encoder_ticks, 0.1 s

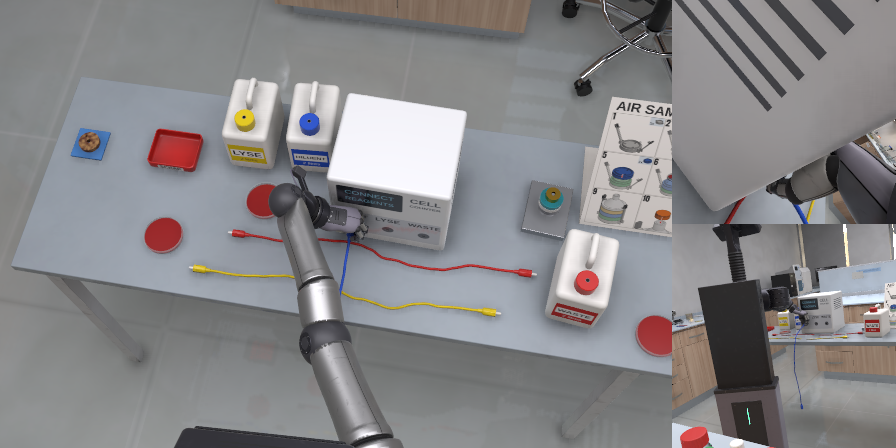R joints 85 -3 35 2 104 97 -64, 626 -237 926, 5 -13 -99, -34 -94 10, 10, tips 8 26 105, 16 49 106, 3 48 106, -11 43 101. Torso joints 781. Base. Camera -104 -121 2538, 42 -5 -91, -23 -97 -6
3010,2011,2444,2076,3228,3149,1322,10,8,26,105,16,49,106,3,48,106,-11,43,101,781,0,0,2048

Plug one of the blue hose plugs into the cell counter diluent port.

3025,2023,2446,2115,3229,3141,1341,0,14,53,95,16,31,99,4,38,101,-11,43,101,781,0,0,2048
